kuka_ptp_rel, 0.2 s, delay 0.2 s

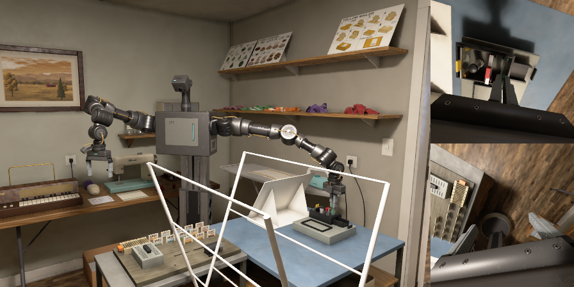R joints 112 27 -118 88 -73 20 150, 579 -255 1142, 0 0 -100, 0 -100 0, 110. L joints 60 87 -122 37 -40 43 22, 139 884 945, -1 1 -100, 63 77 0, 5. Torso joints 870. Base. Camera 1854 716 1502, -95 -28 -14, -28 96 0

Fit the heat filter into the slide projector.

L: PTP_REL {A1 -2.55, A2 -0.50, A3 -0.13, A4 0.41, A5 3.65, A6 0.68, A7 3.13}
L: GRIP(0.1)
